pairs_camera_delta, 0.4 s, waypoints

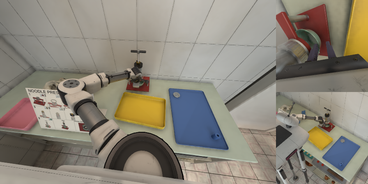R -6 -62 822, 4 28 96, -10 96 -28, 28. Base. Camera 1472, 0 -64 -77

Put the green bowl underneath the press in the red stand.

position x=-4 y=-4 z=-79 rotation rx=+0.2 ry=+0.0 rz=-0.1 grip=+32
